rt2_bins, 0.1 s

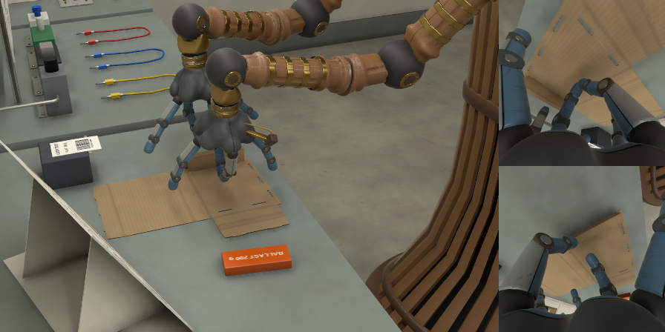R 717 -112 80, -2 7 -100, -27 96 8, 30, tips 0 -25 179, 146 0 158, 0 25 179, -146 0 158. L 717 43 59, 0 -24 -97, 0 97 -24, 0, tips 0 4 177, 115 0 177, 0 -9 179, -115 0 177. Base. Camera 1083 1423 847, -26 -84 -47, -95 32 -4

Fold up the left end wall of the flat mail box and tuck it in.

0 128 134 128 132 129 123 226 128 132 128 128 128 128 128 123 128 128 128 128 127 137 131 125 129 128 255 128 130 129 130 128 127 128 125 130 126 128 127 128 128 128
